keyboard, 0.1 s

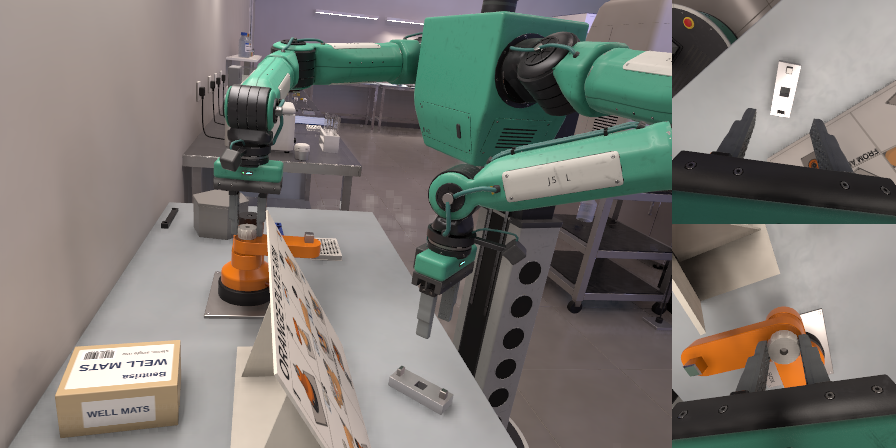R -129 304 794, 0 100 2, -100 0 -2, 33. L 189 374 646, 0 100 0, -63 0 -78, 61. Base. Camera 515, 3 34 94, 100 -9 0

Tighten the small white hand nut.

R> e9 x5
